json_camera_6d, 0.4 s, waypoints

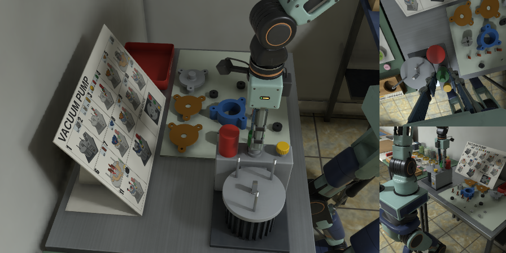R 148 17 905, 2 69 73, 10 -72 68, 35. Base. Camera 873, -2 -69 -73
{"arm": {"position": [0.148, 0.017, 0.905], "rotation": [-0.995, -0.056, 0.086, 0.100, -0.723, 0.683], "gripper": 0.035}, "base": [0.000, 0.000, 0.000]}

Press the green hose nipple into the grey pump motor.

{"arm": {"position": [0.149, 0.022, 0.910], "rotation": [-0.995, -0.056, 0.086, 0.100, -0.724, 0.683], "gripper": 0.001}, "base": [0.000, 0.000, 0.000]}
